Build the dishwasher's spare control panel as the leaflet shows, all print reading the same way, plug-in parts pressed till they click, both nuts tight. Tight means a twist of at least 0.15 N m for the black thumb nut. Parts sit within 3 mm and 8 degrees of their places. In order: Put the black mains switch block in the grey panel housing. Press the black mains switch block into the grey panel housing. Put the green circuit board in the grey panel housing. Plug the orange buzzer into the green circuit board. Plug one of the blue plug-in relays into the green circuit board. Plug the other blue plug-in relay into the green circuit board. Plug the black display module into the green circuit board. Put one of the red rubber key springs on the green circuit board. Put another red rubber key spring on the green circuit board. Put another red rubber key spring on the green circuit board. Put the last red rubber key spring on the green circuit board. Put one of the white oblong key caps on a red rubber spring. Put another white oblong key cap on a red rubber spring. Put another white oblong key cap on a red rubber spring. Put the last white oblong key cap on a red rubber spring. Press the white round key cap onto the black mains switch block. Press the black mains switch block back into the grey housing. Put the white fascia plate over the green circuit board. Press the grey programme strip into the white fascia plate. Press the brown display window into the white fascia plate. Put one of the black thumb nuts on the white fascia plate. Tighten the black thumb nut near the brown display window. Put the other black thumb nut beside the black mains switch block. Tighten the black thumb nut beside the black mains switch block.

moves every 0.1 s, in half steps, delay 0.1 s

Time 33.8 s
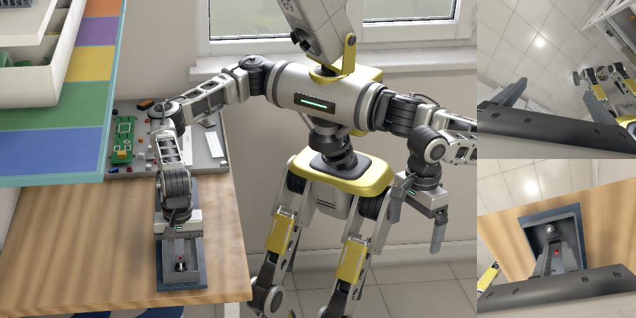C530 R467761576500600500401500489021e455705647 L593721547500600500449500586110e654689578

hold
hold
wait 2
R502502498
R500504498
R500508498
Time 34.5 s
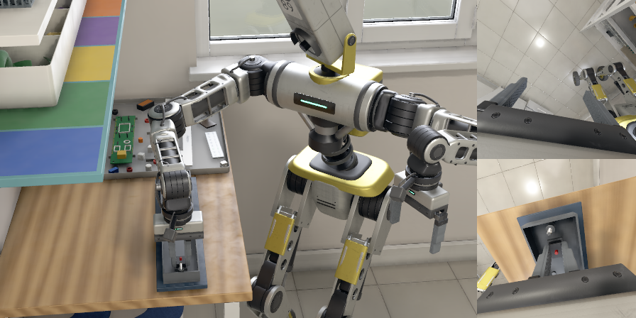C530 R467762576501600500401501489021e456706647 L593721547500600500449500586110e654688578

R500510496
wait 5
R500514496
R500516496
R500520496
R502522496
R500526496
R500528496
hold
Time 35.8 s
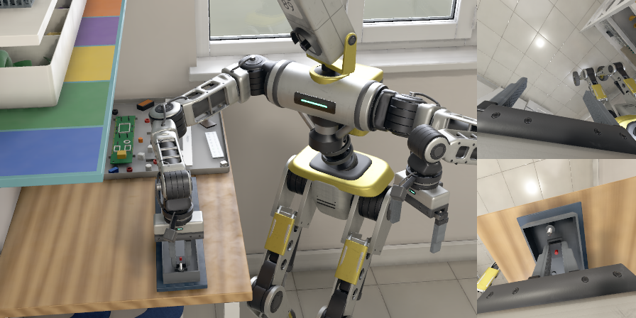C530 R467762576500600500401500489021e456706646 L593721548500600500449500586110e654688578

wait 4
R500520496
R502514496
R502506496e498494500
R502502496
R502500496
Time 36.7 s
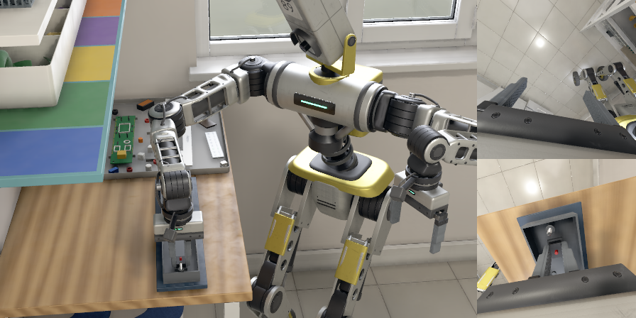C530 R467762576500600500401500489021e456705647 L593721547500600500449500586110e654689578

hold
hold
R502500496498500500509
hold
R502498496
R502496498
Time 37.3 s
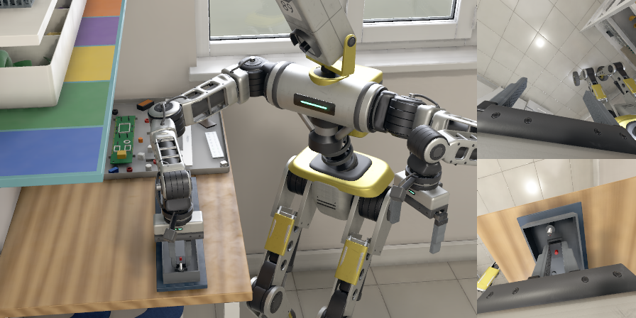C530 R467762576500600500401500489021e456705647 L593721547500600500449500586110e654689578

R502494498498500500509
R502492498
hold
R502496498
hold
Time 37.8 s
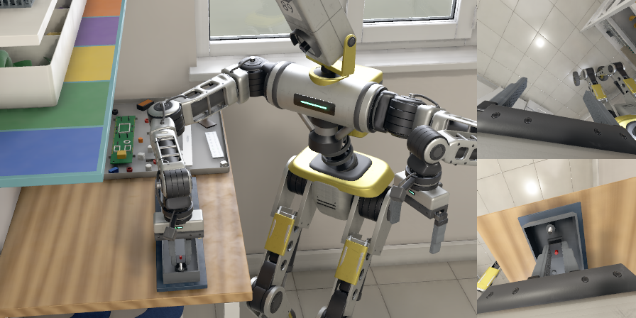C530 R467761576500600500401500489022e455704647 L593721547500600500449500586110e654689578

hold
hold
R502500498
R502502498
R502506500
R502508500
hold
hold
R502502500
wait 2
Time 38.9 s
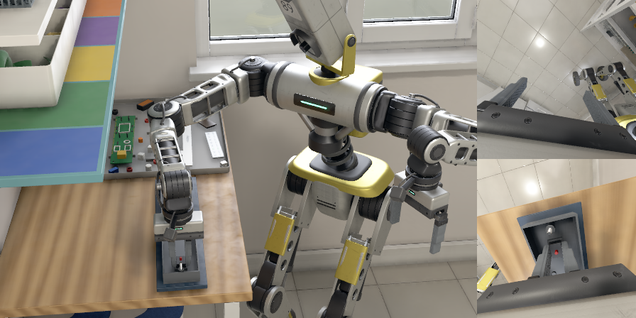C530 R467762576500600499401500489022e455705647 L593721547500600500449500586110e654689578

R502502500500500498514
R502502500500500498506
hold
hold
R502498500
R502494498
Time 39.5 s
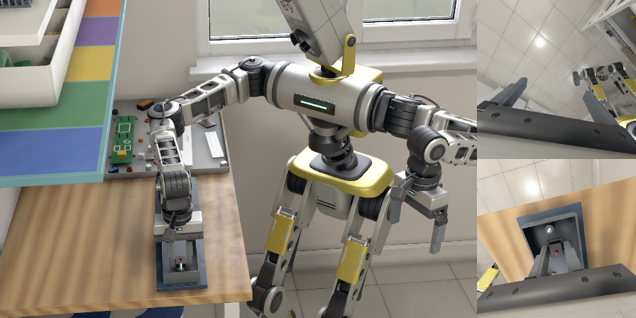C530 R467762576501600500401501489029e455705647 L593721547500600500449500586110e654689578

R502490498500500500500
hold
hold
R498500502
hold
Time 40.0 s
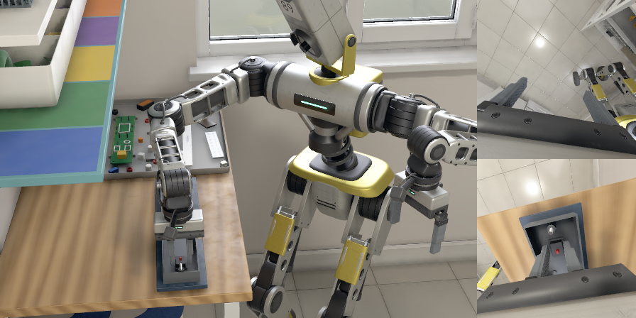C530 R467761575501600499401501489028e455704647 L593721547500600500449500586110e654689578

hold
hold
R500500500500500500472
hold
hold
hold
